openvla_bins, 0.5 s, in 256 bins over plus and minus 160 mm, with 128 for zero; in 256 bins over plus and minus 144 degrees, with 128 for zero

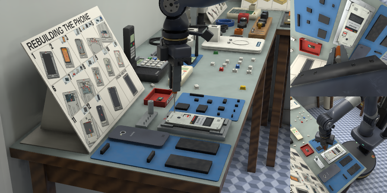R 79 -30 1179, 2 92 39, 30 37 -88, 14. Base. Camera 537, -2 -92 -39

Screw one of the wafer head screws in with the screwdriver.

128 128 128 127 79 107 1 128 128 128
